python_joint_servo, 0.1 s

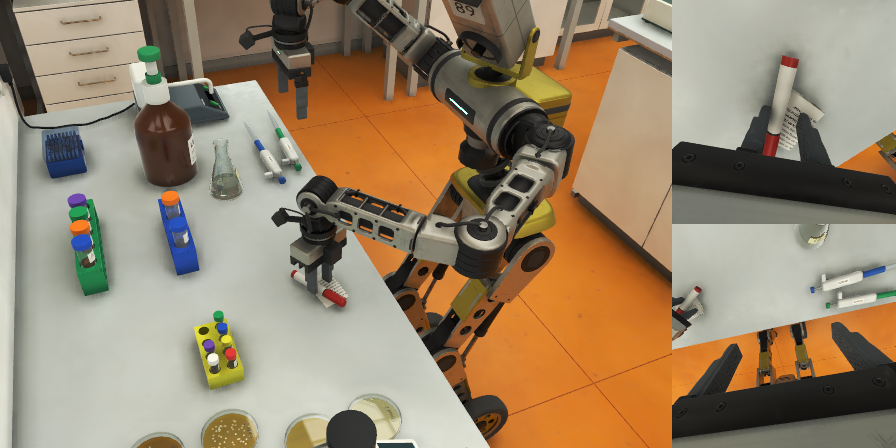R joints 132 21 -110 76 -51 97 -130, 458 -100 275, 0 0 -100, 0 -100 0, 110. L joints 83 36 -83 86 84 -94 -13, 503 183 23, -1 2 -100, -88 -47 0, 33. Torso joints 394. Camera 796 966 871, -29 -71 -64, -93 37 2
right.servo_j([2.310, 0.361, -1.919, 1.323, -0.898, 1.698, -2.261])
right.gripper.move(0.110)
left.servo_j([1.452, 0.633, -1.449, 1.496, 1.461, -1.638, -0.230])
left.gripper.move(0.033)
torso.move(0.394)

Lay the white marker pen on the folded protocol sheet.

left.servo_j([1.450, 0.634, -1.450, 1.498, 1.460, -1.636, -0.229])
